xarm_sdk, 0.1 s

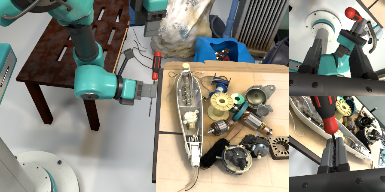R 611 59 146, 92 16 -37, 37 -68 64, 3. L 595 147 320, -12 -6 -99, 40 -91 1, 50. Camera 579 -504 807, 1 64 -77, 100 -2 0
right.set_servo_cartesian([610.8, 58.8, 146.2, 119.9, -42.7, 78.4])
right.set_gripper_position(23)
left.set_servo_cartesian([595.2, 147.4, 320.1, 179.6, 7.7, 23.7])
left.set_gripper_position(454)

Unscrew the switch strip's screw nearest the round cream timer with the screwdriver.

right.set_servo_cartesian([602.4, 95.8, 151.9, 124.3, -63.6, 84.9])
right.set_gripper_position(0)
left.set_servo_cartesian([595.0, 147.5, 320.3, 179.6, 7.7, 23.8])
